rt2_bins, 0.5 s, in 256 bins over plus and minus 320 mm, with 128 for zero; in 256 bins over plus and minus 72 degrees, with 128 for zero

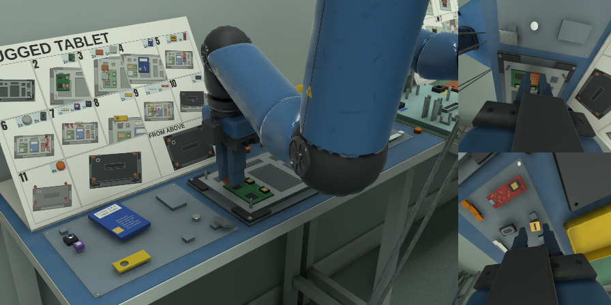R 487 -271 35, 0 0 -100, 95 -31 0, 34. L 422 94 51, 0 -5 -100, 100 -2 0, 19. Base. Camera -173 591 487, 69 -57 -45, -64 -77 0

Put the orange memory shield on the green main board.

0 128 128 128 128 128 128 162 130 122 124 132 128 129 255 128 128 128
